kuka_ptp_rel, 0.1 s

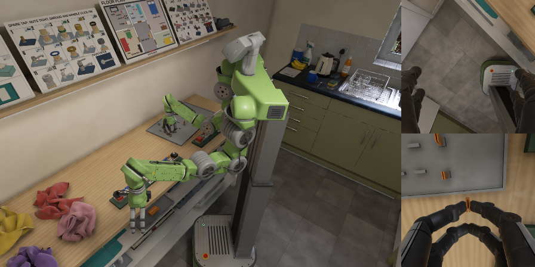R joints 29 -18 54 75 122 145 -50, 407 -382 959, -1 -1 -100, -80 60 0, 0, tips 18 -7 146, 18 8 146, -18 5 145, -18 -5 145. L joints 29 2 92 24 74 -163 134, 480 422 1146, 0 0 -100, 0 -100 0, 126, tips 18 74 147, 18 -74 147, -18 -74 147, -18 74 147. Torso joints 823. Base. Camera 311 1092 2068, -6 -80 -60, -100 4 5

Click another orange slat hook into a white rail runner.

R: PTP_REL {A1 -3.97, A2 0.19, A3 -0.61, A4 0.82, A5 -0.58, A6 0.60, A7 3.71}
